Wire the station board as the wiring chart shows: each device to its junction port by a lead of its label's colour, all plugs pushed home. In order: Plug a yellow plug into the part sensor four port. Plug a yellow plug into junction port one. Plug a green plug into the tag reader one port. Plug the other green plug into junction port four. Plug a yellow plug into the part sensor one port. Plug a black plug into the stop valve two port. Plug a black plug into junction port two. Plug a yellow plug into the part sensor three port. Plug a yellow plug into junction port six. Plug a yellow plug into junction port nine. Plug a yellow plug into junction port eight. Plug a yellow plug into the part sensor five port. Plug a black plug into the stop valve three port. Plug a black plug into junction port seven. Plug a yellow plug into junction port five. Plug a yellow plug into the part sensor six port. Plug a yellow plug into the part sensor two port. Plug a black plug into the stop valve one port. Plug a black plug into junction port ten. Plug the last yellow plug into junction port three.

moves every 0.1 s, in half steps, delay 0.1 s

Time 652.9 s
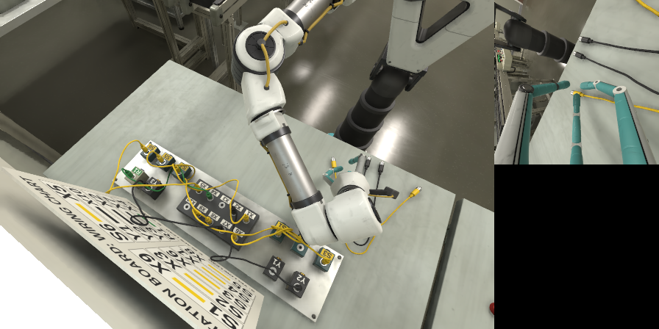C563 R565658327530567568463574444022t500478700i513508699m487508699e502585354

R504510498503476488500
R504506500503482492500
R504504500
R502504500
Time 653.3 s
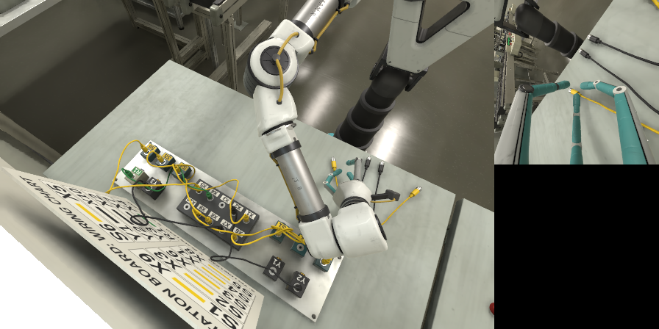C563 R565660327524562574479578441022t500478700i513508699m487508699e508588349

hold
R502500502500500500500
hold
hold
R502500502500494500500
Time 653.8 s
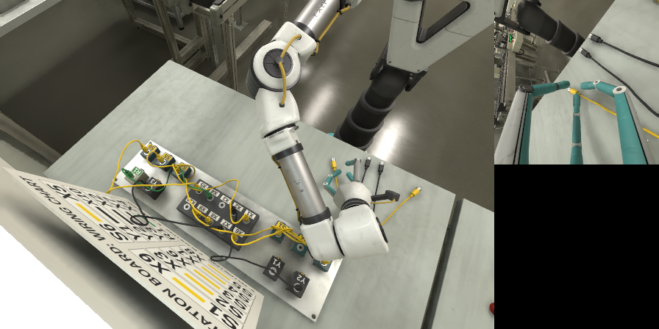C563 R565660327524562575480579441022t500478700i513508699m487508699e509589349

R502500502500486500500
R502502504500474500500
R501504506500466500500e535490471
R503506506500464500500e537482468
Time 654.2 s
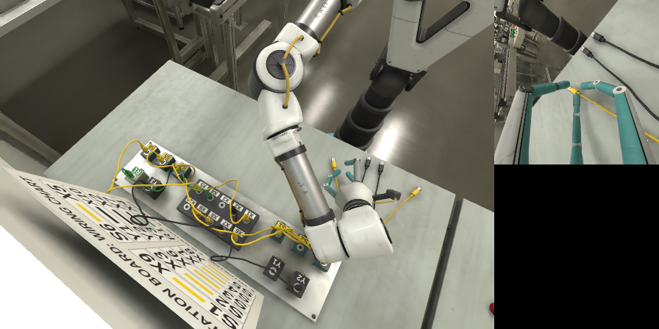C563 R565660327519562576485579440022t500478700i513508699m487508699e511588347

R501504506500468500500e535474469
R502502504500476500500e527478477
R502502504500484500500e518486486
R502502504500490500500
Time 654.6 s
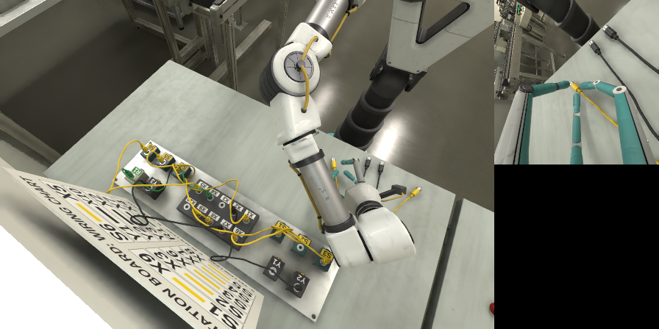C563 R564662328505562579496579439022t500478700i513508699m487508699e516585342

R502500502500494500500
hold
hold
R497506514
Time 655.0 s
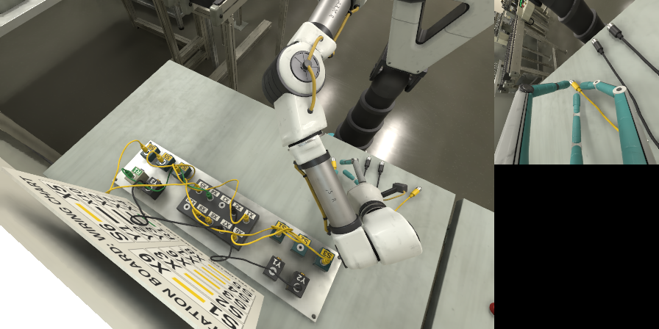C563 R563662329501561579499579439022t500478700i513508699m487508699e518584341

R492512523
R489520527
R492520521
R497518510
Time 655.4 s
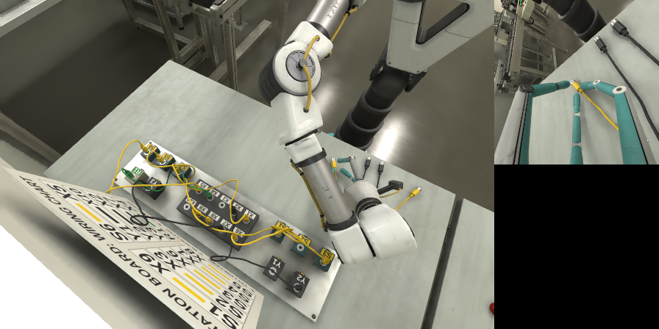C563 R562664331501561579499579439022t500478700i513508699m487508699e515585343

R502514502
R502510498
hold
hold
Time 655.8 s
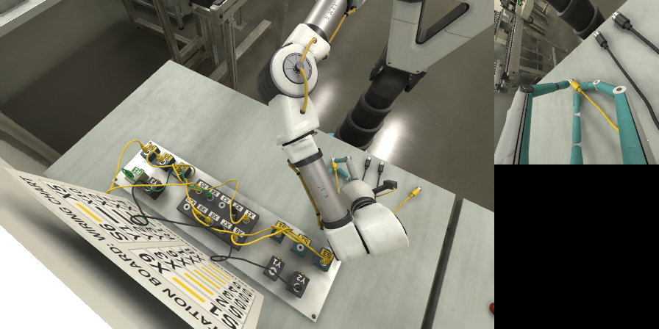C563 R561667332501561579499579439022t500478700i513508699m487508699e515586343

R502500500
hold
Ri501501501m499501501
Ri501502501m499502501
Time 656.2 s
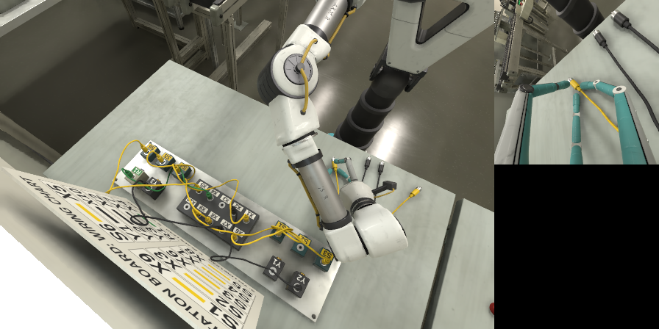C563 R561667332501561579499579439022t500478700i513507699m487507699e515587343

Ri501503501
Ri502504501m499504502
Ri502505501
Rm499505501
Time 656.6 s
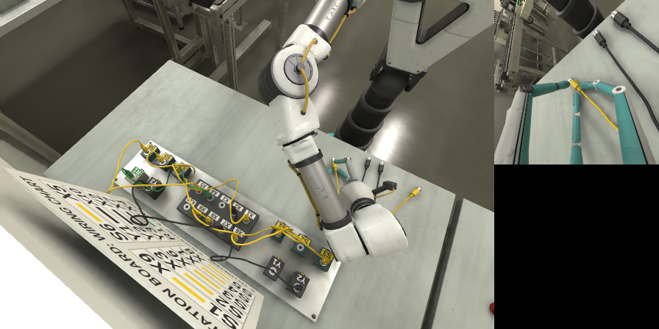C563 R561667332501561579499579439022t500478700i513507700m487507700e515587343

hold
hold
hold
hold
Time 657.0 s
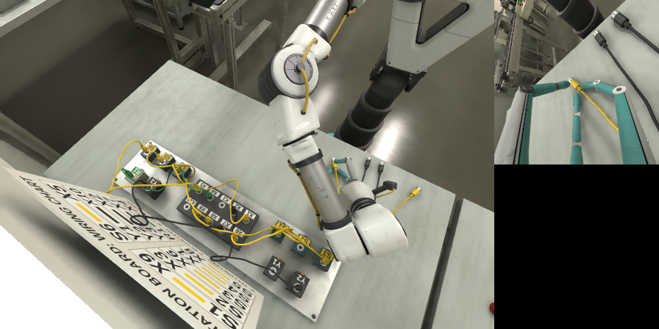C563 R561667332501561579499579439022t500478700i513508700m487508700e515587343

hold
hold
hold
hold
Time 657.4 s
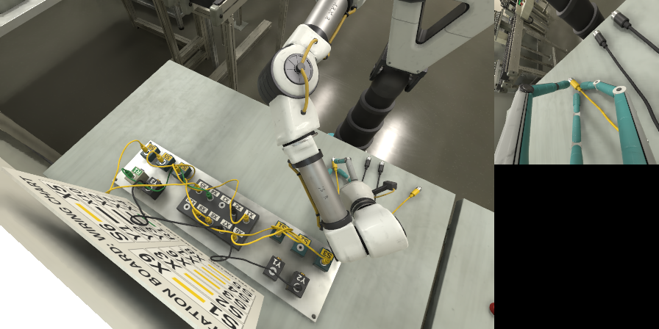C563 R561667332501561579499579439022t500478700i513508700m487508700e516587343

hold
hold
hold
hold
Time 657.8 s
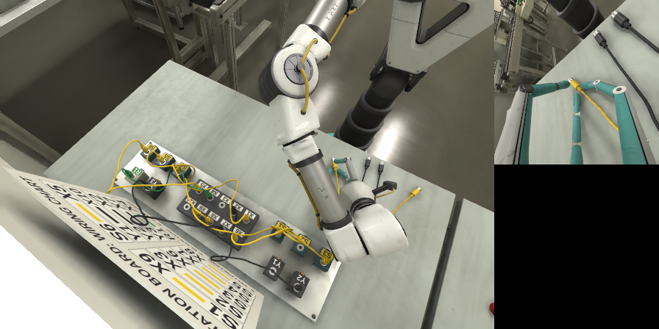C563 R561667332501561579499579439022t500478700i513508700m487508700e516587343

hold
hold
hold
hold
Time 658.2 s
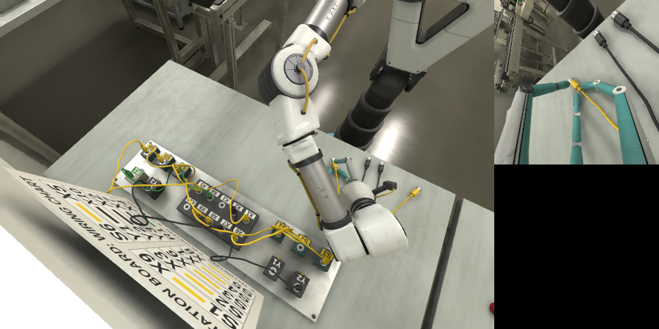C563 R561667332501561579499579439022t500478700i513508700m487508700e516587343

hold
hold
hold
hold
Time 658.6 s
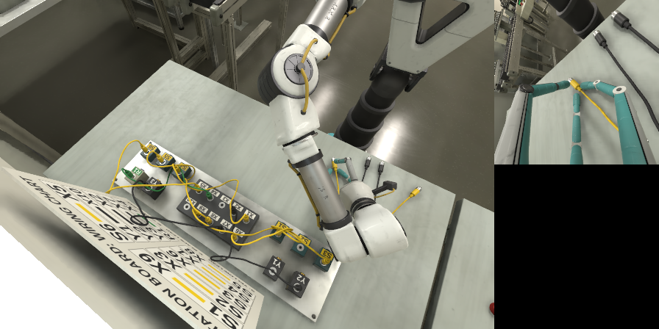C563 R561667332501561579499579439022t500478700i513508700m487508700e515587343

hold
hold
hold
hold
